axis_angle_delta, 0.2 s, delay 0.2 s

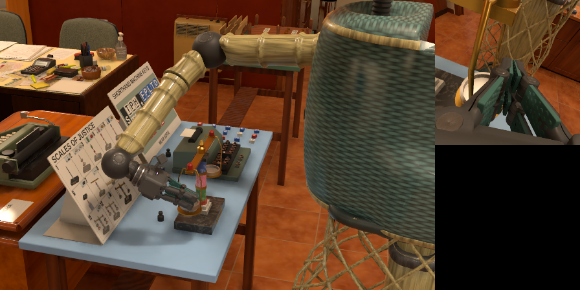R 488 108 149, -86 -27 -43, -31 95 0, 1. Base. Camera -141 1404 997, 35 -83 -42, -92 -40 3

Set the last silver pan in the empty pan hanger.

position: 0.0 0.0 -0.8; gripper: 0.0
base: 0.0 0.0 0.0
